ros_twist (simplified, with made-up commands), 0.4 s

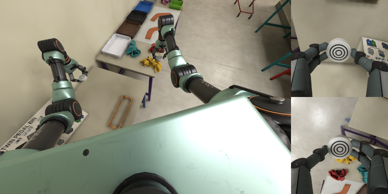R 644 -281 377, 0 0 -100, 26 97 0, 43, tips 0 -30 145, 12 30 146, -12 29 146. L 621 297 370, 0 0 -100, -82 57 0, 43, tips 0 30 145, 12 -30 146, -12 -31 146. Base. Camera 114 -16 924, 40 -11 -91, -27 -96 0

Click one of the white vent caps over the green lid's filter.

right_twist: {linear: {x: 0.000, y: 0.000, z: 0.000}, angular: {x: 0.00, y: 0.00, z: 0.00}}
right_gripper: {position: 0.028}
right_thumb: {thumb_x: 0.000, thumb_y: 0.000, thumb_z: 0.000}
right_index: {index_x: 0.000, index_y: 0.000, index_z: 0.000}
right_middle: {middle_x: 0.000, middle_y: 0.000, middle_z: 0.000}
left_twist: {linear: {x: 0.000, y: 0.000, z: 0.000}, angular: {x: 0.00, y: 0.00, z: 0.00}}
left_gripper: {position: 0.028}
left_thumb: {thumb_x: 0.000, thumb_y: 0.000, thumb_z: 0.000}
left_index: {index_x: 0.000, index_y: 0.000, index_z: 0.000}
left_middle: {middle_x: 0.000, middle_y: 0.000, middle_z: 0.000}
cmd_vel: {linear: {x: -0.002, y: -0.049}, angular: {z: 0.479}}
